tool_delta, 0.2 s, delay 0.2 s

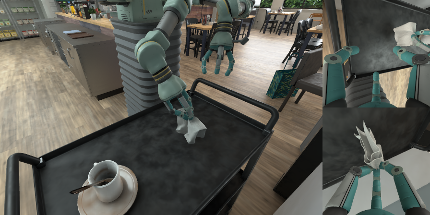R 85 330 421, 52 83 -21, 84 -54 -6, 1, tips 0 -7 148, 9 6 148, -7 5 148. L 225 253 617, -13 91 -39, -27 -41 -87, 90, tips 0 53 147, 46 -26 147, -46 -26 147. Camera 1279, -1 57 82, 100 2 0

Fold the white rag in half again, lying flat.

R501506501500500500537t500528481i466480470m534479469 L500500499500500500501t500500500i500500500m500500500
